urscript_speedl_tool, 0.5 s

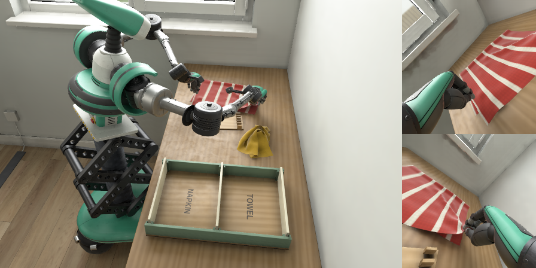R 248 916 1271, 10 95 28, 32 -30 90, 0, tips 15 48 121, 23 54 125, 3 54 124, -12 49 122, -27 51 109. L -22 922 1375, 7 99 13, -46 15 -88, 0, tips 12 -51 121, 20 -47 124, 3 -50 124, -13 -51 122, -27 -53 109. Base. Camera 975, 0 66 75, 100 0 0

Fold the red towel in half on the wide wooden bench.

speedl(in_tool([0.000, 0.000, 0.000, 0.00, 0.00, 0.00]), a=5) # right
rq_move(255) # right
set_thumb([0.000, 0.000, 0.000]) # right
set_index([0.000, 0.000, 0.000]) # right
set_middle([0.000, 0.000, 0.000]) # right
set_ring([0.000, 0.000, 0.000]) # right
set_little([0.000, 0.000, 0.000]) # right
speedl(in_tool([0.011, 0.020, 0.013, -0.04, 0.01, 0.00]), a=5) # left
rq_move(233) # left
set_thumb([-0.008, 0.079, 0.034]) # left
set_index([0.004, -0.049, 0.017]) # left
set_middle([-0.002, -0.032, 0.010]) # left
set_ring([0.000, -0.014, 0.000]) # left
set_little([0.000, -0.011, 0.000]) # left
set_base([0.000, 0.000, 0.000])
